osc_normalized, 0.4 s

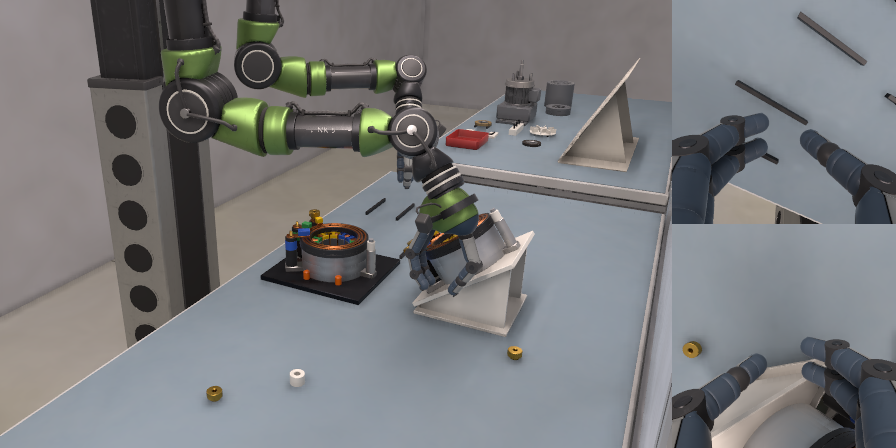R 490 -247 896, -4 -8 -100, -94 34 1, 28, tips 0 -23 145, 12 22 147, -12 22 147. L 362 259 892, 0 0 -100, 22 -98 0, 26, tips 0 22 146, 12 -21 147, -12 -21 147. Base. Camera 548 -1153 1365, -22 90 -38, 97 24 0

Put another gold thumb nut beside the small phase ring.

[0.515, -0.156, -0.192, 0.095, -0.034, -0.124, 0.57, 0.000, 0.000, 0.000, 0.000, 0.000, 0.000, 0.000, 0.000, 0.000, 0.000, 0.000, 0.000, 0.000, 0.000, 0.000, 0.59, 0.000, 0.000, 0.000, 0.000, 0.000, 0.000, 0.000, 0.000, 0.000, 0.000, 0.000, 0.000]
